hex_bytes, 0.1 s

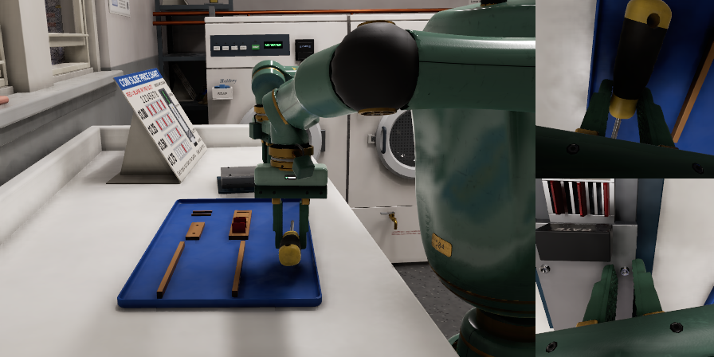R 0 306 1283, 0 100 0, 36 0 -93, 17. L 32 315 829, -1 100 -6, -100 -1 6, 26. Base. Camera 355, 0 25 97, 100 2 0

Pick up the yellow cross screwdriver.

800800800800800800D7E8048007B3800800800FC8800800800
